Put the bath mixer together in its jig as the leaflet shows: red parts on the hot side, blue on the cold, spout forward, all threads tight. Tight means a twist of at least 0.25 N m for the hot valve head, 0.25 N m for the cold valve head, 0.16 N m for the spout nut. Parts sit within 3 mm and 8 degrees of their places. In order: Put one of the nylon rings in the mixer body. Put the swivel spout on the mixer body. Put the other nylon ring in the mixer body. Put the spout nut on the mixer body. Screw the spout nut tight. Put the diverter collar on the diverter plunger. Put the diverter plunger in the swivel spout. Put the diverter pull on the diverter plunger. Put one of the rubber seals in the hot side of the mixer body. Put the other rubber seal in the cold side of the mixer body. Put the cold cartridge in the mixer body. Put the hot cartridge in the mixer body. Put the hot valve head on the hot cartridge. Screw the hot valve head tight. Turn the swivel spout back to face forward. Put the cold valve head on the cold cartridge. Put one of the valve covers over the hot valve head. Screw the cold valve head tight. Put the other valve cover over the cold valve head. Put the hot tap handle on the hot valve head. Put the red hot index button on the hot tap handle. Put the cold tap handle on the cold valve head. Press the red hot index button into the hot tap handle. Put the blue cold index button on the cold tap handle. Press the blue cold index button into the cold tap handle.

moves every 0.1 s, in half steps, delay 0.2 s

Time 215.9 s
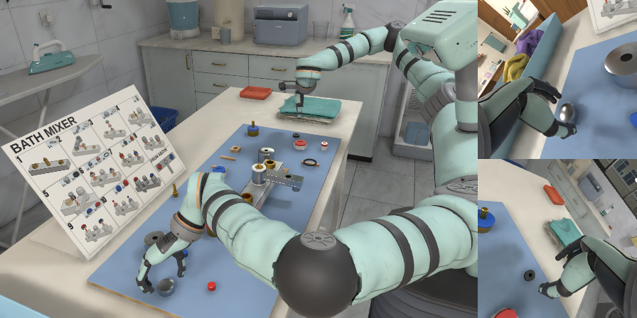C530 R548619536500600500509500600032t512508604i512570606m505537562e617557530 L460637372500600499587500550048t513490605i520430605m505430605e520579320

R502496499500502500500 L502512501t500495499i500502500m500503499
L502506499t500488499i500506500m500506499
R502498499500500500500 L502500499t500501500i500501500m500501500
hold
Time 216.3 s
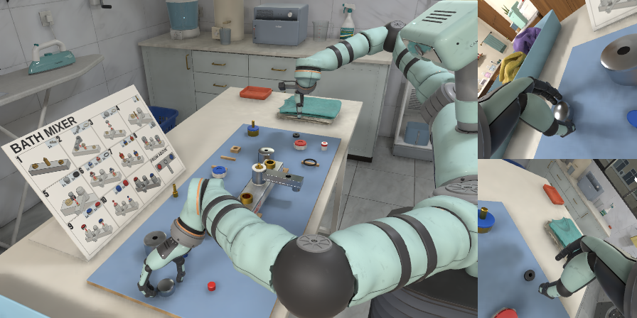C530 R548619536500600500509500600032t512508604i512570606m505537562e617557530 L460640372500600499587500550042t513487604i520432605m505432605e520580320

Lt500499500i500503500m500502500
Li500505500m500505500
hold
Lt500496500i500505500m500504500
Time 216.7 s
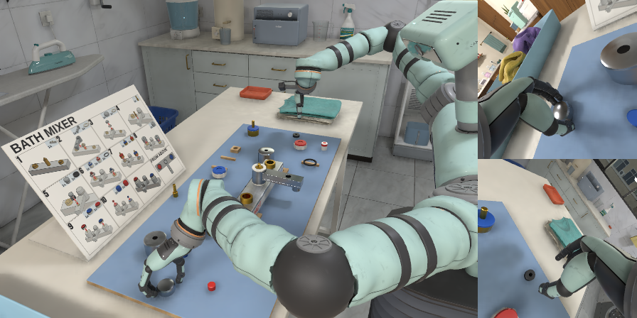C530 R548619536500600500509500600032t512508604i512570606m505537562e617557530 L460640372500600499587500550037t513485604i520435605m505435605e520580320

Lt500496500i500505500m500504500
Lt500501500i501500500m501500500
Lt500494499i500502499m500503499
Lt501486497i499506499m500506498
Lt501481495i499509498m499509497
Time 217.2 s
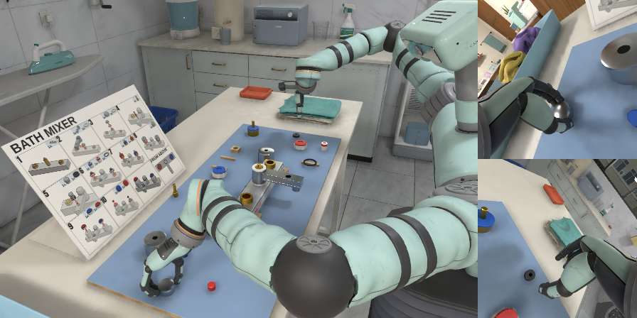C530 R548619536500600500509500600032t512508604i512570606m505537562e617557530 L460640372500600499587500550030t513482604i520439605m506439605e520580320

Lt501483495
Lt501482495i499509498m500511497
hold
hold
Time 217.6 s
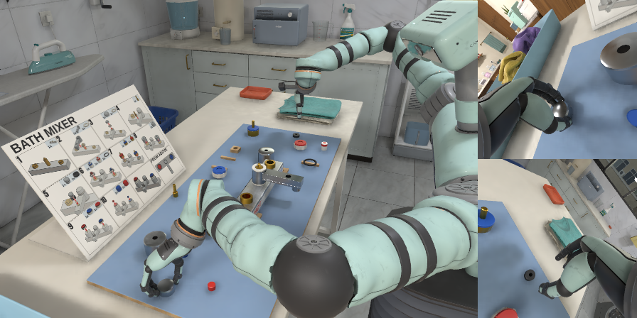C530 R548619536500600500509500600032t512508604i512570606m505537562e617557530 L460640372500600499587500550026t513479604i520441605m505439605e520580320

hold
L502488499
L502480499
L502478499
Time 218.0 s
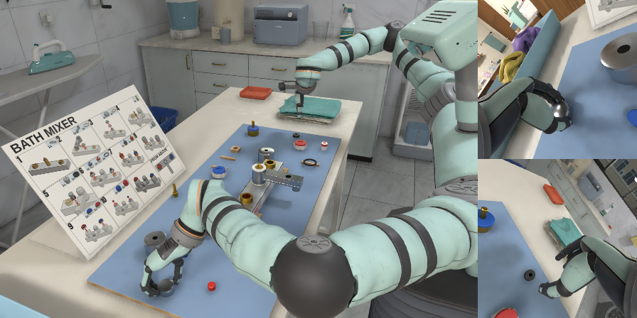C530 R548619536500600500509500600032t512508604i512570606m505537562e617557530 L460640372500600499587500550026t513479604i520441605m505440605e520580320

L502478501
L502484501
hold
hold
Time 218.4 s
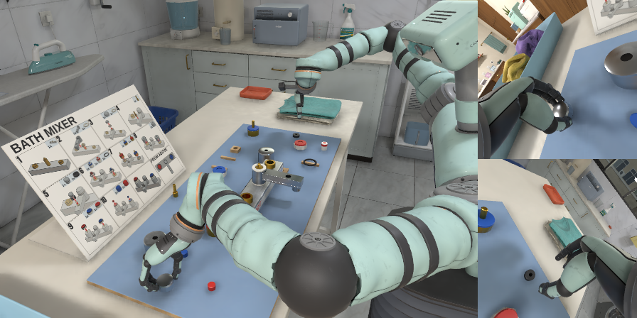C530 R548619536500600500509500600032t512508604i512570606m505537562e617557530 L460636372500600499587500550026t513479604i520441605m505440605e520579320

hold
hold
L502496499
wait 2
L505474504e498486508
L508450509
R502496501 L513442514
L517444522
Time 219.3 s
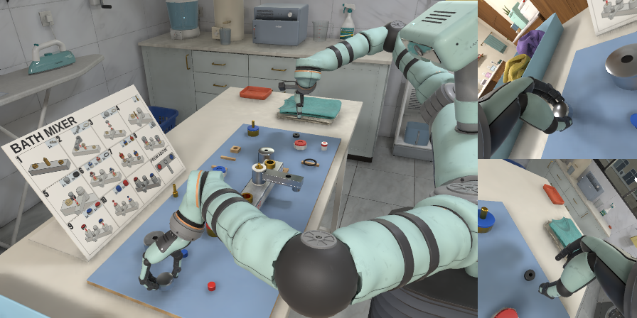C530 R548619536500600500509500600032t512508604i512570606m505537562e617557530 L461634372500600499587500550026t513479604i520441605m505440605e520577320

L523454534
L530464548
L536470556
L538474561
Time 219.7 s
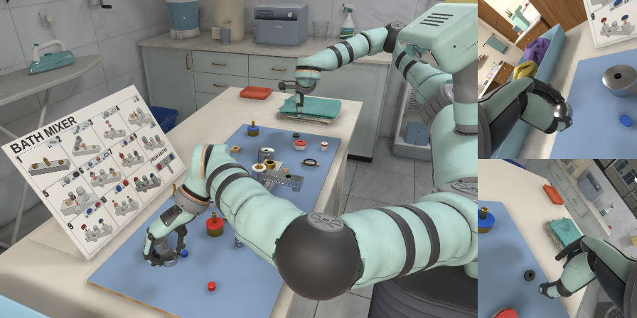C530 R548618536500600500509500600032t512508604i512570606m505537562e617557530 L464623377500600499587501550026t513479604i520441605m505440605e520572322

L540476564
L541474566
L539474566
L540474564
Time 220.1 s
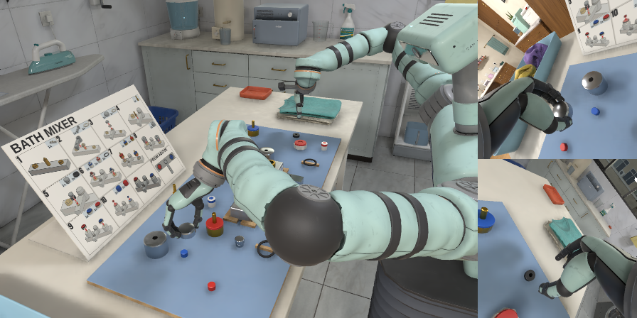C530 R548619536500600500509500600032t512508604i512570606m505537562e617557530 L473617393500600499587501550026t513479604i520442605m505440605e517567334

L540476564
L538478563
L541482566
L542488569
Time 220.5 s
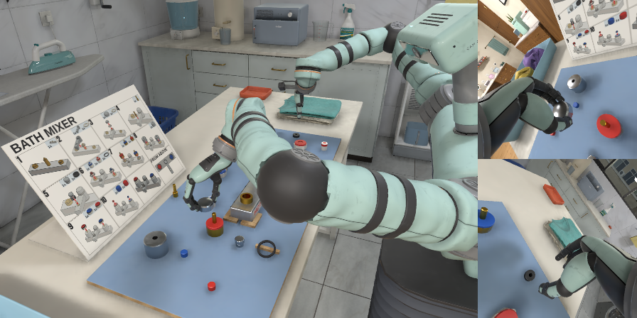C530 R548619536500600500509500600032t512508604i512570606m505537562e617557530 L480613406500600499587501550026t513479604i520442605m505440605e516562343

L546494570
L548498570
L550500571e517480578
L551500569e529470579
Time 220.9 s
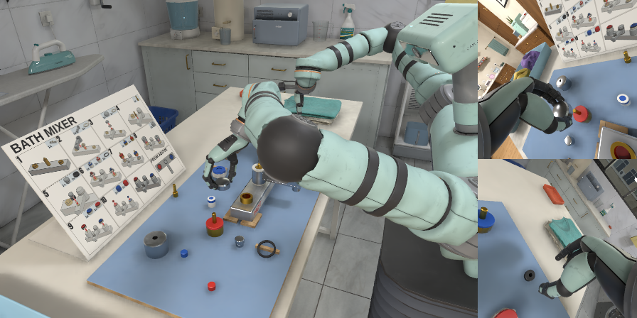C530 R548619537500600500509500600032t512508604i512570606m505537562e617557530 L490611423500600499587501550026t513479604i520442605m505440605e518556363

L551496569e537466580
L549498567e539476578
L545498561e542480571
L538502555
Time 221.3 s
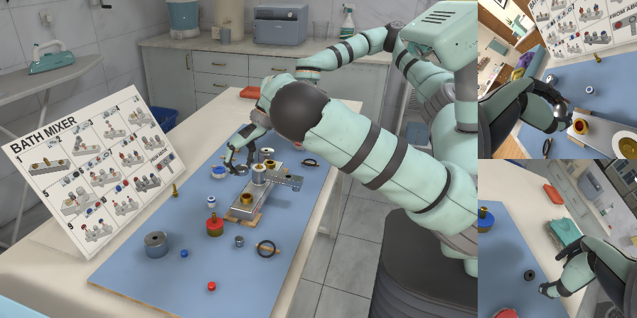C530 R548619537500600500509500600032t512508604i512570606m505537562e617557530 L500612438500600499587501550026t513479604i520442605m505440605e524550376

L529500542
L521508527
L514510515
L510510509
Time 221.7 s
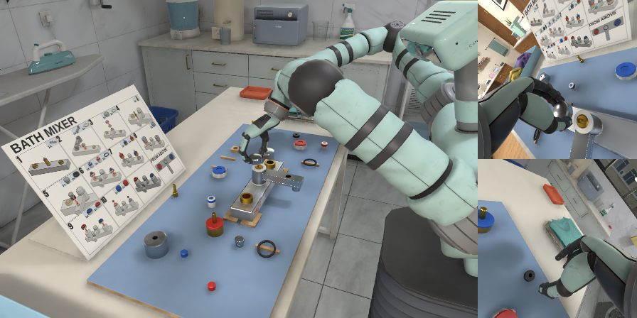C530 R548619537500600500509500600032t512508604i512570606m505537562e617557530 L508613450500600499587501550026t513479604i520442605m505440605e531548389

L505506504
hold
hold
hold
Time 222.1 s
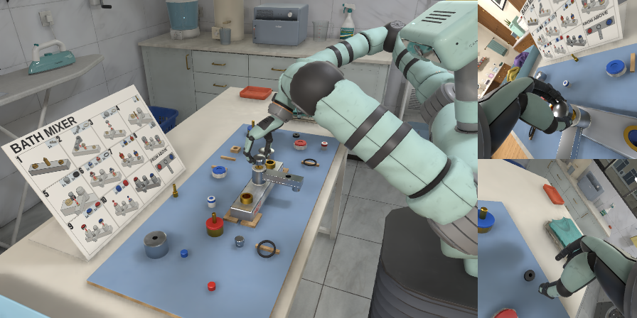C530 R548619537500600500509500600032t512508604i512570606m505537562e617557530 L510615454500600499587501550026t513479604i520442605m505440605e532549393

hold
hold
L499496496
hold
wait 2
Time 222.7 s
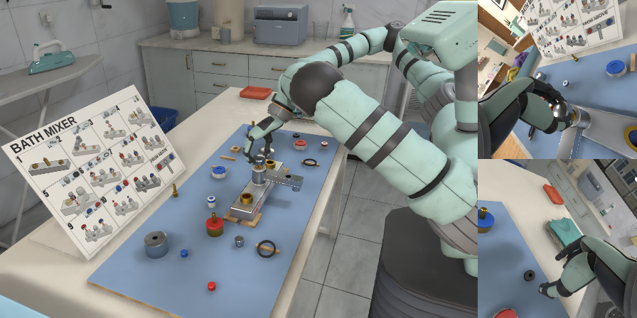C530 R548619537500600500509500600032t512508604i512570606m505537562e617557530 L510615453500600499587500550026t513479604i520442605m505440605e532549393

L503498497t502482495
L504498499
hold
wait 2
L501500498
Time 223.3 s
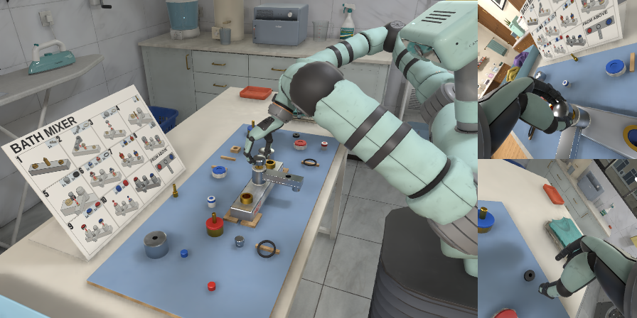C530 R548619537500600500509500600032t512508604i512570606m505537562e617557530 L510615454500600499587501550026t514479604i520442605m505440605e532550393

L502502499
L503500497
hold
hold
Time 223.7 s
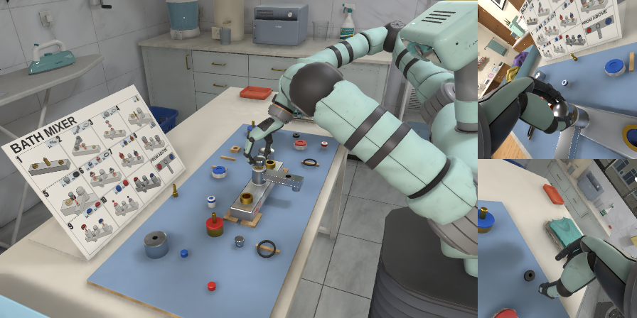C530 R548619537500600500509500600032t512508604i512570606m505537562e617557530 L510616454500600499587501550026t514479604i520442605m505440605e532550393

L501498498
L501500498
L501500496
hold
hold
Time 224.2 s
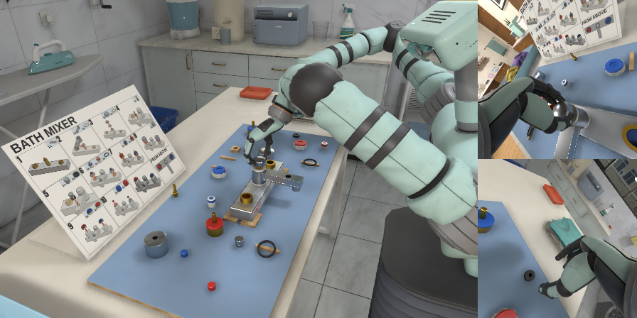C530 R548619537500600500509500600032t512508604i512570606m505537562e617557530 L510617454500600499587501550026t514479604i520442605m505440605e532550393

L502498499
L502500499
hold
hold
hold
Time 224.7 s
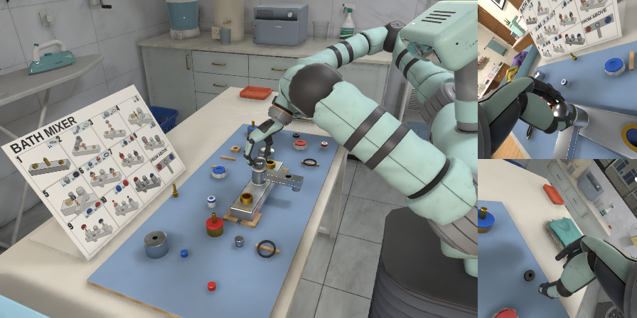C530 R548619537500600500509500600032t512508604i512570606m505537562e617557530 L510617454500600499587501550026t514479604i520442605m505440605e532550393

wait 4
L503498497
L503500497
hold
Lt500483495i498509498m500511496
hold
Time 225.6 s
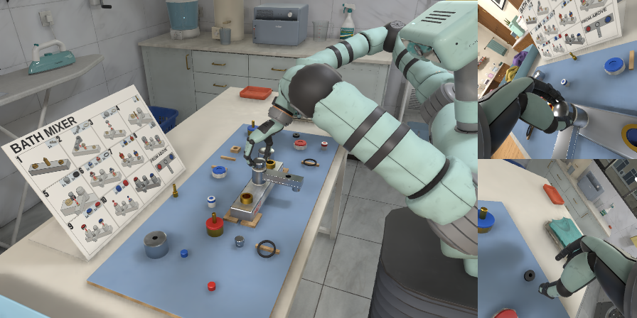C530 R548619537500600500509500600032t512508604i512570606m505537562e617557530 L510618454500600499587501550026t514479604i521441605m505440605e532551393

hold
L503500497
L505500497
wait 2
L502500499
L502500499501502498500
L502500499501520498500
L502500499500540500500
L502500499502548501500
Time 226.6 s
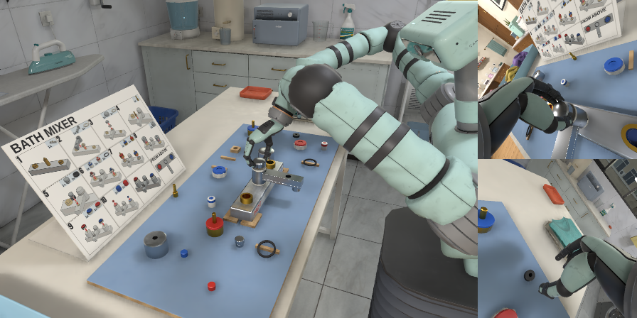C530 R548619537500600500509500600032t512508604i512570606m505537562e617557530 L510618454500600499587501549026t514479604i520441605m506439605e532551393

L503500497502548499500
L503500497501548498500
L502500499500548500500
L501500498500548500500
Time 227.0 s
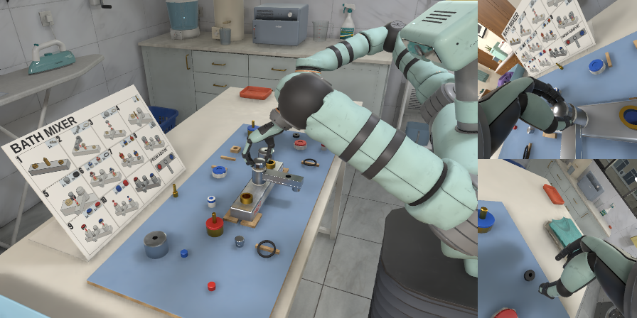C530 R548619537500600500509500600032t512508604i512570606m505537562e617557530 L511618453500600500598500518026t514479604i520441605m506440605e526553385

L501500498501548498500
L501500498501550498500
L501500498500550500500
L501498498500548500500
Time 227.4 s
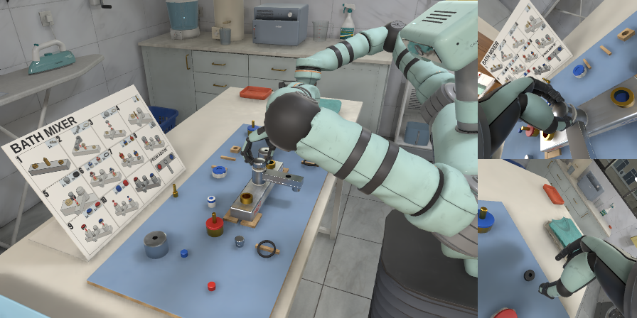C530 R548619537500600500509500600032t512508604i512570606m505537562e617557530 L511618453500600499598500482026t514479604i520442605m506440605e520558376

L499498498500548500500t499482495i499507498
L499498498502550499500
L501498498502548499500
L499498498500548500500
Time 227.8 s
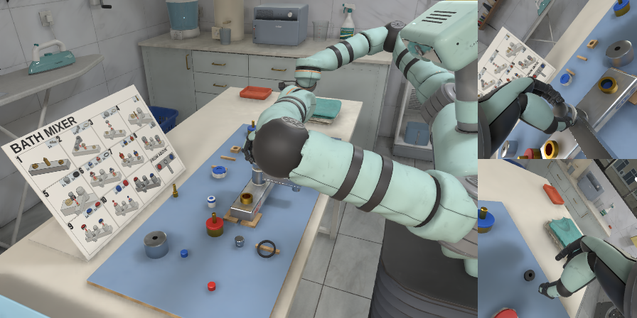C530 R548619537500600500509500600032t512508604i512570606m505537562e617557530 L511618453499600499585500447026t514480604i519443605m506441605e515565367

L499498498500546500500
L498498499502528501500
hold
hold
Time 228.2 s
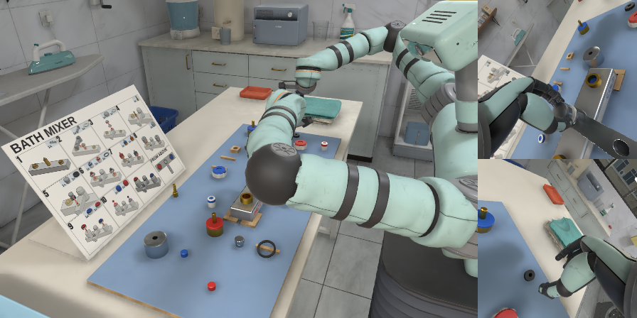C530 R548619537500600500509500600032t512508604i512570606m505537562e617557530 L511618453500600499560500420026t513481604i519443605m506441605e512572360

L499500498500526500500
L500500494500552500500i500505499m500508497
L500500494500558500500
L498500491500560500500
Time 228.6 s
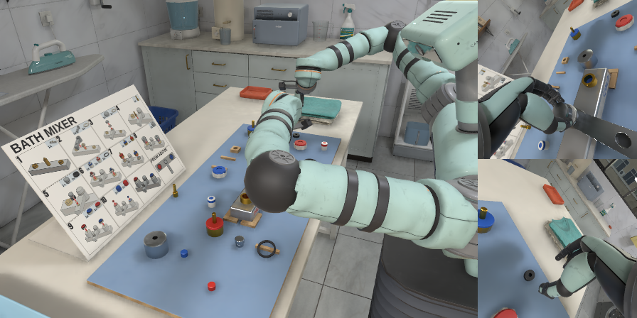C530 R548619537500600500509500600032t512508604i512570606m505537562e617557530 L511618452500600500546500411026t513481604i519443605m506441605e511576357

L498500493500560500500
L499500496500560500500
L497500495500560500500
L497500495500560500500
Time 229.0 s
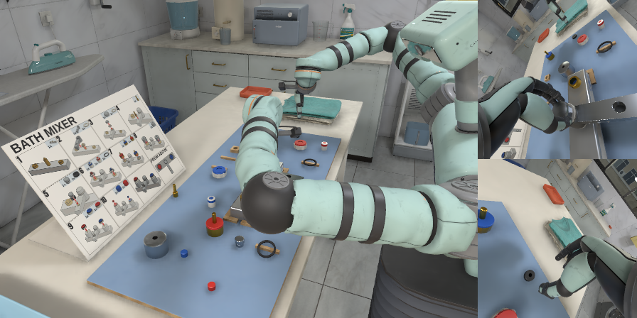C530 R548619537500600500509500600032t512508604i512570606m505537562e617557530 L511618451499600500508500400026t514479604i520442605m506440605e510581356

L497500497500560500500
L497500497500560500500i498508498m499511497
L499500498500560500500
L499500498500560500500
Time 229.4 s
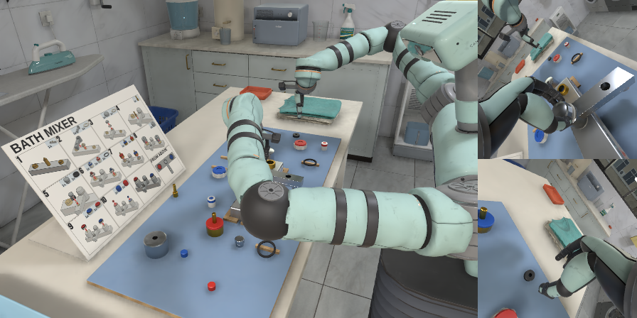C530 R548619537500600500509500600032t512508604i512570606m505537562e617557530 L510618451499600500463500407026t514479604i521442605m506439605e510587360

L499500498500560500500
L498500499500556500500
L498500499500534500500
L500498500499512502500
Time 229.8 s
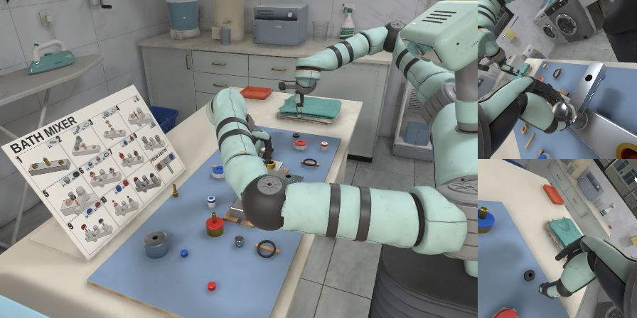C530 R548619537500600500509500600032t512508604i512570606m505537562e617557530 L510618451500600501426501433026t514479604i520442605m506440605e511590370

hold
hold
L501500498t499491498i500504499m500505498
Lt499500500i500501500m500501500
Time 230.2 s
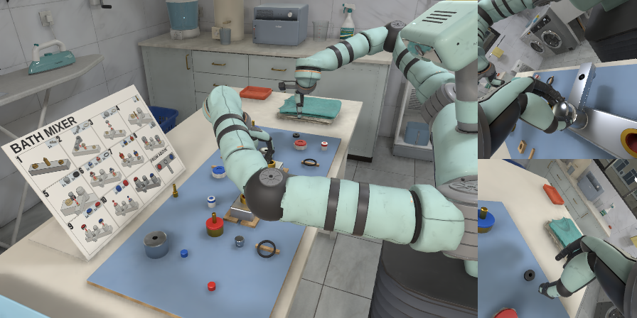C530 R548619536500600500509500600032t512508604i512570606m505537562e617557530 L510618451500600501416500446026t515480604i520442605m506439605e512589374

Lt500501500i500499500m500499500
Lt500501500i500498500m500498500
Lt500501500i500498500m500498500
Lt500502500i499497500m500497500
Lt499509500i499492500m500493500
Lm500495500
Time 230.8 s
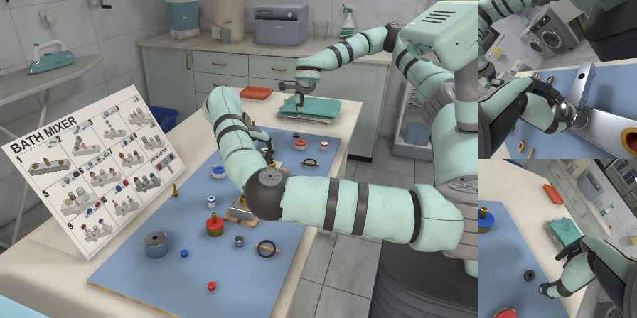C530 R548619537500600500509500600032t512508604i512570606m505537562e617557530 L509619451500600501416500446031t515482604i520439605m506437605e512589374

Lt498506500i500495500
hold
hold
hold
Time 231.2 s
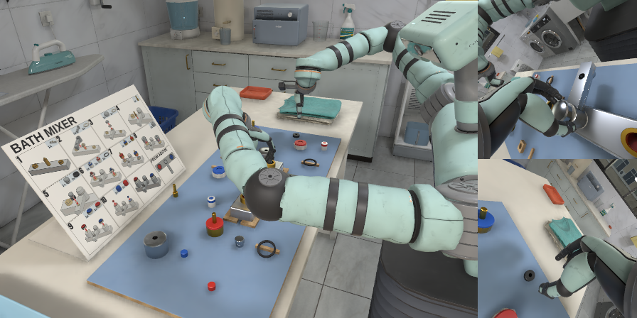C530 R548619537500600500509500600032t512508604i512570606m505537562e617557530 L509618451500600501416500446045t513490605i519432605m506432605e512589374

L501496498500480500500
L502496499500444500500
L503496497500418500500
L502496494500410500500
L504496495502410501500
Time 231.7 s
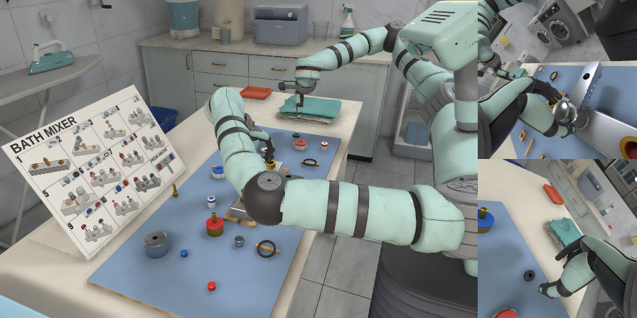C530 R548619537500600500509500600032t512508604i512570606m505537562e617557530 L510618451499600500429500430046t513490605i520431605m506432605e511590369

L502498499502412501500
L502498499502412499500
L504496499502412501500
L504496499500412500500
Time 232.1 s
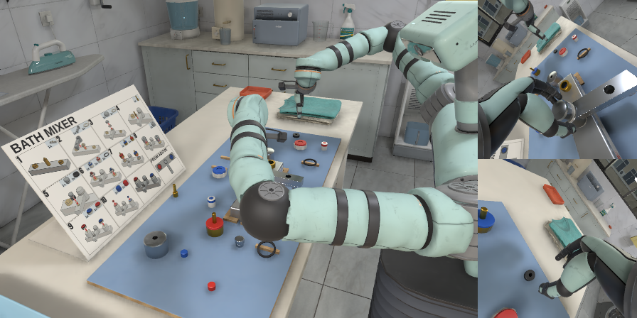C530 R548619536500600500509500600032t512508604i512570606m505537562e617557530 L511619451499600499498499400046t513490605i520431605m506432605e510581355

L502496501500410500500
L502496501502410501500
L502496501502410501500
L504496501500410500500
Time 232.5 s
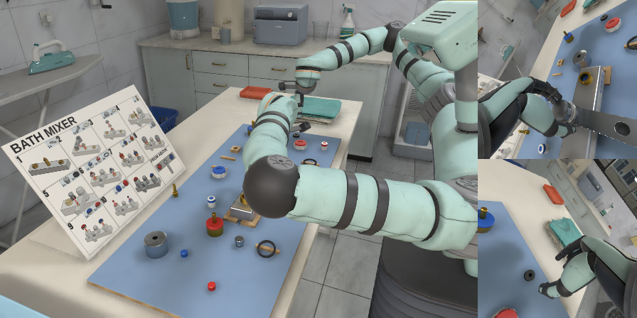C530 R548619537500600500509500600032t512508604i512570606m505537562e617557530 L511618452500600499561500421046t513490605i520431605m506432605e513569361

Re494504500 L504496501498410501500e538440582
L502496501498410501500
L502496501498410501500
L500496500498410499500
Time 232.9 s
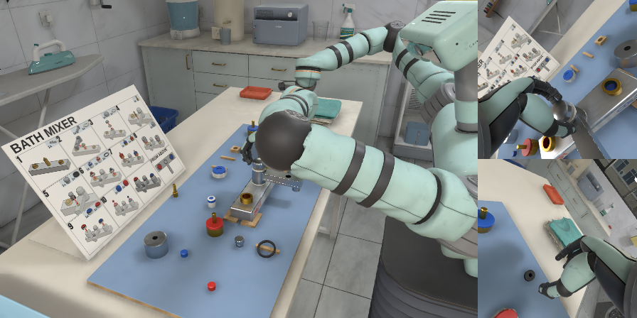C530 R548619537500600500509500600032t512508604i512570606m505537562e617557530 L511618453500600500595500470046t513490605i520431605m506432605e518560372

L501494498500410500500
L502494499499432502500
L504496499498468499500
hold
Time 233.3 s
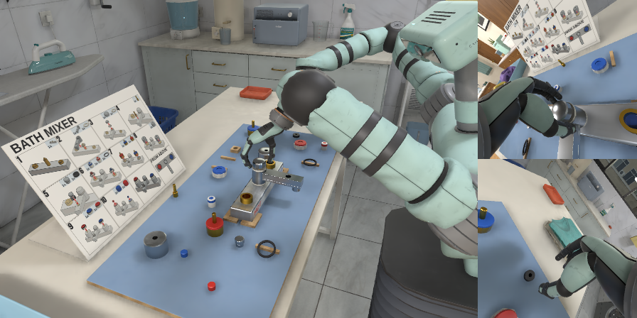C530 R548619537500600500509500600032t512508604i512570606m505537562e617557530 L511618454500600500590500543046t513490605i520431605m506432605e532550393

L501498496500500500500
hold
hold
Lt500494500i500505500m500505500
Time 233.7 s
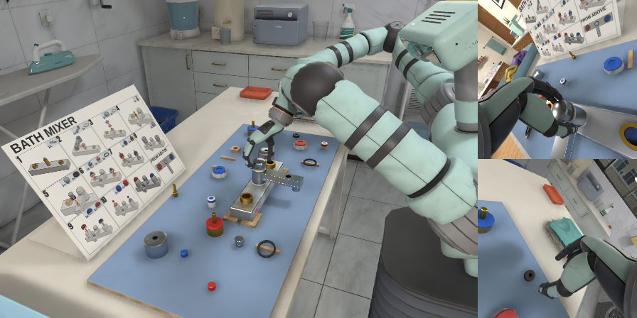C530 R548619537500600500509500600032t512508604i512570606m505537562e617557530 L511618454500600500587500550046t513490605i520431605m506432605e533550394

hold
Lt500494500i500505500m500505500
Lt500495500i500505500m500505500
Lt500496500i500505500m500499500
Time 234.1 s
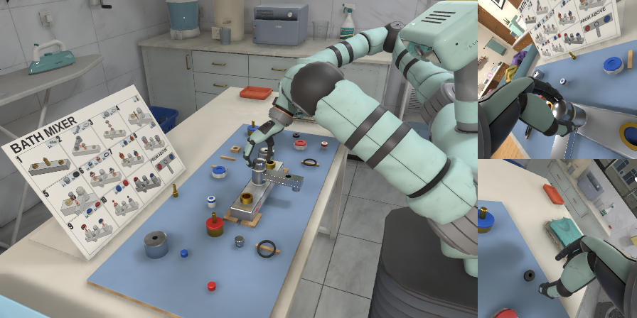C530 R548619537500600500509500600032t512508604i512570606m505537562e617557530 L511618454500600500587500550037t513485605i520436605m506436605e533550394

L501496496t500496500i500505500m500499500
Lt500496500i500499500
Lt500495500i500499500
Lt500496499i500504499m500502499
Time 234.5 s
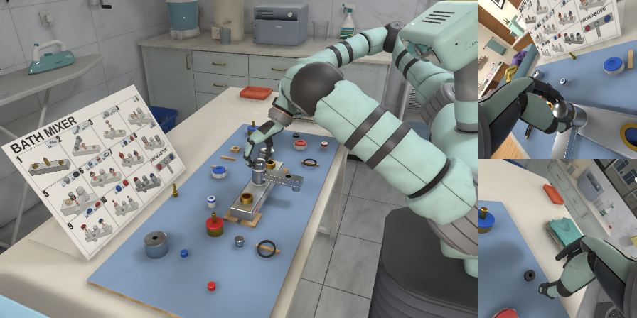C530 R548619537500600500509500600032t512508604i512570606m505537562e617557530 L510618454500600500587500550031t513481605i520439606m506436605e533550394

Lt500490497i499509498m500506498
L501498496500514500500t501485496i499512498m499508498
L503498497500538500500t501489497i499509498m499506499
L503498497500556500500t500489497m500505499
L501498496500562500500t500487496i499509498m500506499
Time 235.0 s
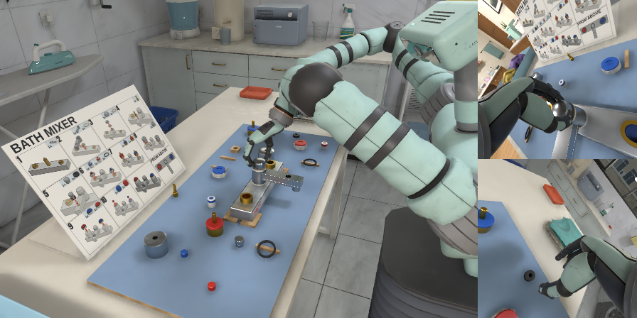C530 R548619537500600500509500600032t512508604i512570606m505537562e617557530 L511618454500600499591500542027t513479604i520440605m505438604e532550393

L501498496500562500500t500485496i499510498m500507499
L501498496500562500500t500483495i499511498m500507498
L501498496501562498500m500507498
L501498496501560498500
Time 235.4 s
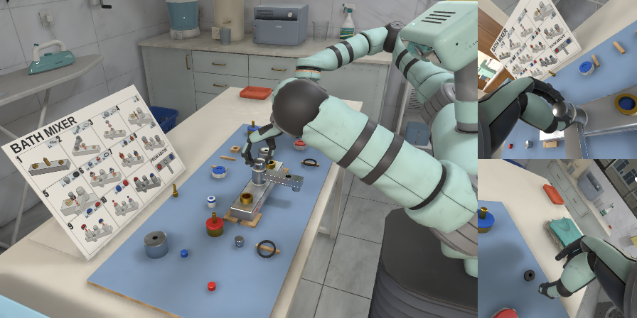C530 R548619537500600500509500600032t512508604i512570606m505537562e617557530 L511618453499600499600501497027t513479604i520441605m505438605e524553382

L501498496502560501500t501482495
L501498496502562501500
L499498496501562498500
L499498496501562498500
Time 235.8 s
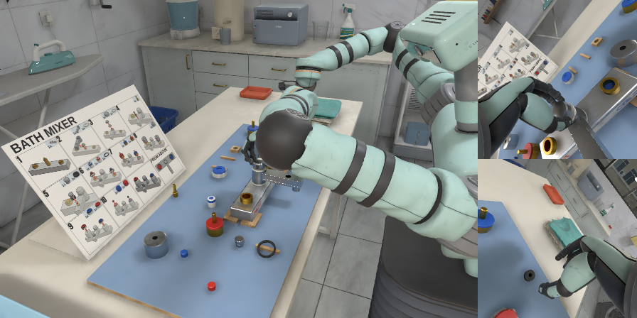C530 R548619537500600500509500600032t512508604i512570606m505537562e617557530 L512618453499600500587501452026t513479604i521442605m505439605e517561370

L499498496500562500500
L499498498500562500500
L499498498501562498500
L497496497501562498500
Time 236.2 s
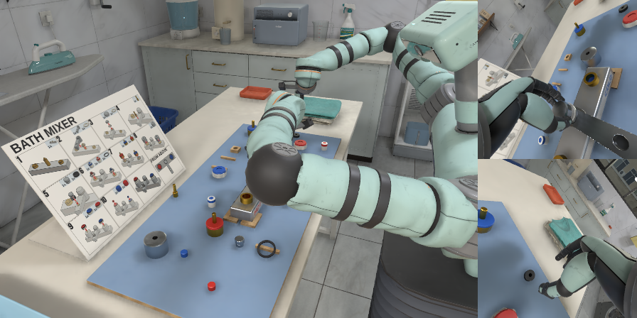C530 R548619537500600500509500600032t512508604i512570606m505537562e617557530 L511618452499600499555500417026t513479604i521442605m505439605e513570360

L498496499501562498500
L498498499501560498500
L499498498500560500500
L498498499500562500500
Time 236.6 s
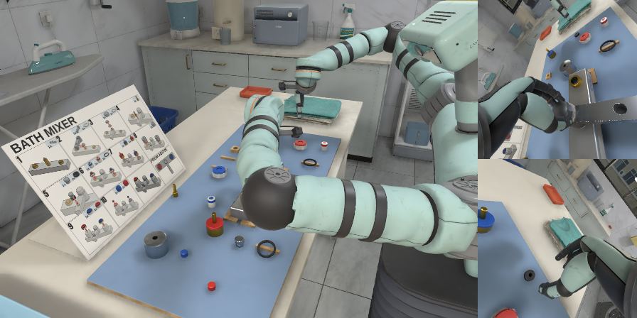C530 R548619536500600500509500600032t512508604i512570606m505537562e617557530 L511618451499600500511500401026t514479604i521442605m505439605e511578356

L498496499501562498500
L498496499501562498500
L498496499500562500500
L500496500500562500500
